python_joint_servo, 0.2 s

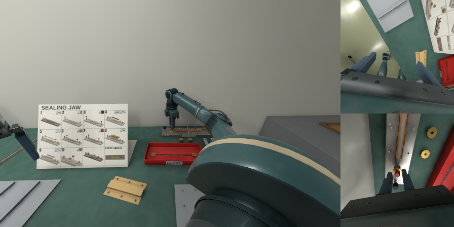R joints 52 63 -33 66 65 -103 112, 465 -564 898, -1 -1 -100, -86 51 0, 26. L joints 113 17 -92 79 -69 98 -117, 479 43 1088, 0 0 -100, 0 -100 0, 110. Torso joints 353. Base. Head -51 28. Camera 86 -71 1309, 55 -69 -47, -78 -63 0
right.servo_j([0.909, 1.103, -0.575, 1.146, 1.138, -1.796, 1.956])
right.gripper.move(0.026)
left.servo_j([1.971, 0.292, -1.612, 1.378, -1.207, 1.716, -2.037])
left.gripper.move(0.110)
torso.move(0.353)
base.move(0.000, 0.000, 0.000)
head.move(-0.895, 0.484)

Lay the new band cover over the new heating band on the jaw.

right.servo_j([0.913, 1.114, -0.574, 1.190, 1.153, -1.820, 1.906])
right.gripper.move(0.040)
left.servo_j([1.971, 0.294, -1.611, 1.380, -1.207, 1.716, -2.037])
